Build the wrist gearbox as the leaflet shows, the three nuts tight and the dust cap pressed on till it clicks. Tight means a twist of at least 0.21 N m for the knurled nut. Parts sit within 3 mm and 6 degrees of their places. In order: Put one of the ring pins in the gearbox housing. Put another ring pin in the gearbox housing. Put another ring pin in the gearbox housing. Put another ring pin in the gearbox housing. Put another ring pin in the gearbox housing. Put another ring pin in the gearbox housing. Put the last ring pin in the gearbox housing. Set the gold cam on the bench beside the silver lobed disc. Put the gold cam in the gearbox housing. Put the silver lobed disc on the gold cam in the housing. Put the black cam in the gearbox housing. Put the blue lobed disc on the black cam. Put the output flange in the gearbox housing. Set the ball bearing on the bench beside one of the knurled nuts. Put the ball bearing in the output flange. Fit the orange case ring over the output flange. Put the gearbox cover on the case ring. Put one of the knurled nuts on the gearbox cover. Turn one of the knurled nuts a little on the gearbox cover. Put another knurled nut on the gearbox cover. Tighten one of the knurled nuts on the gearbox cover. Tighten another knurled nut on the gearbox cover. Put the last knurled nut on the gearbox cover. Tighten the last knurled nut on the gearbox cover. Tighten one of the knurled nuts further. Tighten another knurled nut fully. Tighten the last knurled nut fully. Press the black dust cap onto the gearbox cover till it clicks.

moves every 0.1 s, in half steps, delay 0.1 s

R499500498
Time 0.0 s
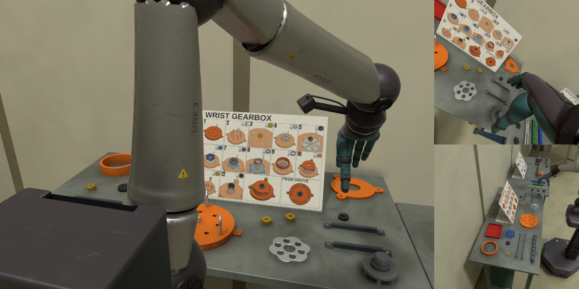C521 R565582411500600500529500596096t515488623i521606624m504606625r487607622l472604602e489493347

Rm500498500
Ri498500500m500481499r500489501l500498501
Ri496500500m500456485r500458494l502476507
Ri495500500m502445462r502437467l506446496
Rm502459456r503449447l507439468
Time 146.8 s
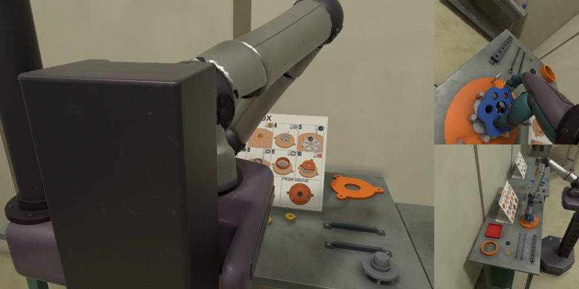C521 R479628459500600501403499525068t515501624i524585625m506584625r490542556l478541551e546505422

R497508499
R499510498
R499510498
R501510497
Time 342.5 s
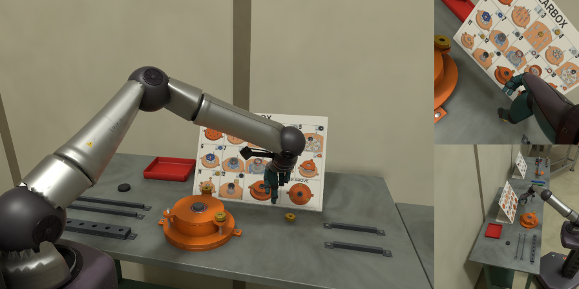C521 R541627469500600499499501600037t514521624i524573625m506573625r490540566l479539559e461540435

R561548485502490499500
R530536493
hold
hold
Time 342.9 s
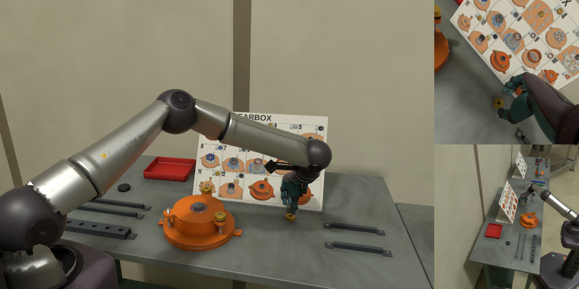C521 R551635466500600500493500600037t514521624i524573625m506573625r490540566l479539559e475552431

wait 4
R497496499
hold
hold
R497498499
hold
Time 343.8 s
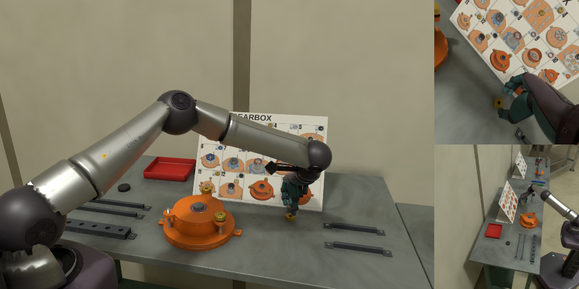C521 R552635467500600500493500600037t514521624i524573625m506573625r490540566l479539559e476552431

hold
R499514498
R499528498
R501536497
R499534498
R499528498
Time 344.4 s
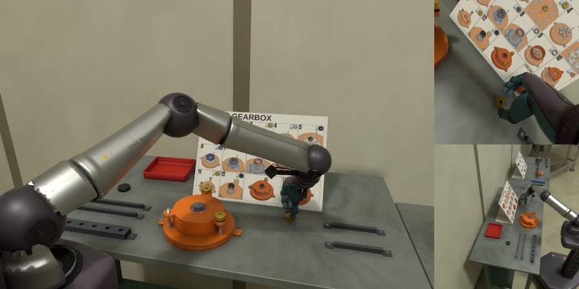C521 R552639467500600500493500600037t514521624i524573625m506573625r490540566l479539559e476554431

R497522499t501505500i499496500m500495500
hold
Rt500505500m500495500
Rt500504500i500497500m500495500
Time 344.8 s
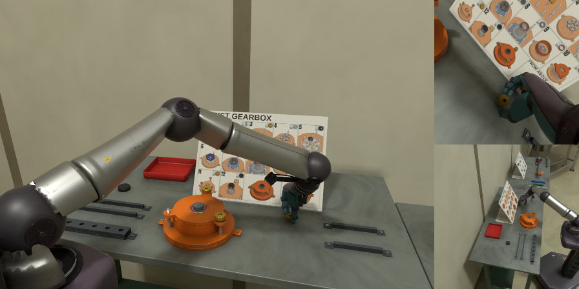C521 R552643466500600500493500600031t515524624i523570625m506570625r490540566l479539559e477556431

Rt500499500i500497500m500495500
Ri500497500m500495500
Ri500497501m500500499
Ri500497501m500502500
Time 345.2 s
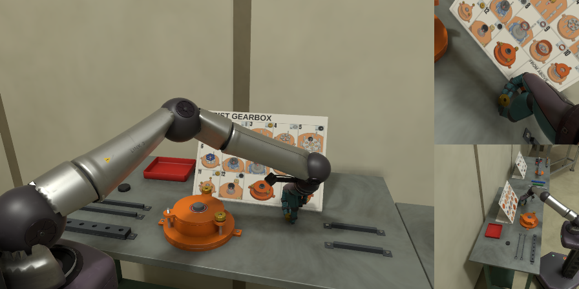C521 R552643467500600500493500600026t515525624i523567625m506565626r490540566l479539559e477557431

Ri500496500m500502500
Ri500493499
Rt500504499i500497499m500498499
Rt501509499i500497499m500496499r500501498l500500498
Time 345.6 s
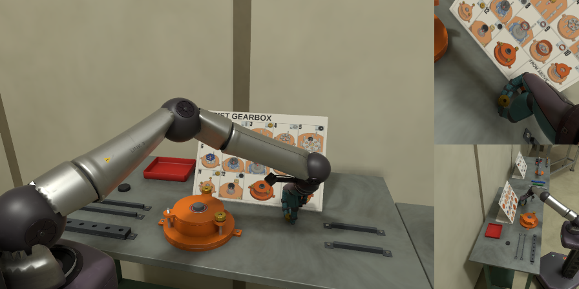C521 R552643467500600500493500600026t515523624i524562626m506566625r490540566l479539559e477557431

R499494498m500497499r500500497l501500497
R497476497500492500500t501507499i499496499
R492450497500482500500t501507498i499494498m500497499r500500497l501501498
R476418496500464500500t501509498m500496499r500500497l500500498
